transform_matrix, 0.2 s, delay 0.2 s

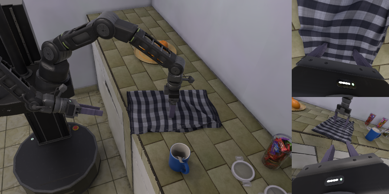R 360 314 100, 11 89 -43, 88 11 46, 46. L 375 675 14, 0 0 -100, 92 -38 0, 100. Camera 1091 252 879, -67 26 -70, 35 94 2
right matrix: -0.458 0.882 0.109 0.360 0.432 0.113 0.895 0.314 0.777 0.458 -0.433 0.100; gripper: 0.046
left matrix: 0.385 0.923 0.002 0.375 0.923 -0.385 0.002 0.675 0.003 0.002 -1.000 0.014; gripper: 0.100

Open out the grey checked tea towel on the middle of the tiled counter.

right matrix: -0.674 0.739 -0.019 0.332 0.265 0.265 0.927 0.314 0.690 0.620 -0.374 0.090
left matrix: 0.645 0.764 0.003 0.348 0.764 -0.645 0.002 0.677 0.004 0.001 -1.000 0.011
